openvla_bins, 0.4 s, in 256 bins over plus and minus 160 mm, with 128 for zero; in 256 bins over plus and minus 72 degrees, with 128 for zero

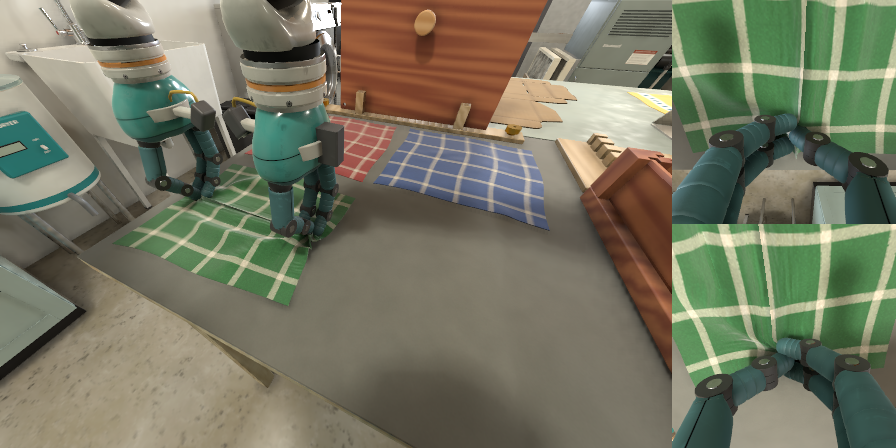R -36 3 283, 1 70 72, 46 -64 61, 0, tips 0 0 140, 12 2 143, -12 5 144. L -208 -56 346, 0 70 71, -46 64 -62, 0, tips 0 13 143, 12 3 144, -12 2 144. Base. Head 25 45. Camera 220, 0 -71 -71

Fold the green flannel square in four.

128 124 124 128 128 128 0 128 128 128 128 126 128 128 127 128 128 123 124 128 128 128 0 128 128 128 128 129 128 128 129 128 128 128 128 128 128
